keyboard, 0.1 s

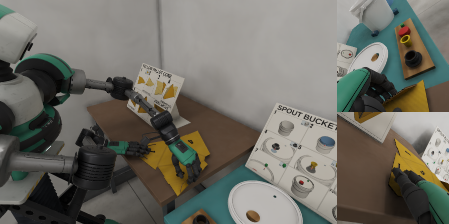R -204 611 706, 27 96 5, 94 -28 19, 29, tips 56 104 74, 28 143 97, 6 153 102, -16 144 98, -40 122 85. L 34 547 532, 2 100 -2, -75 3 66, 21, tips 16 -37 122, 21 -73 126, 4 -74 127, -13 -74 122, -28 -71 109. Base. Camera 1392, -2 46 89, 100 4 0

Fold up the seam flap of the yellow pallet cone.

R> x15 index -2 2 0 L> a1 f3 w2 i2 j2 z7 middle 0 0 -1 little 0 -1 1
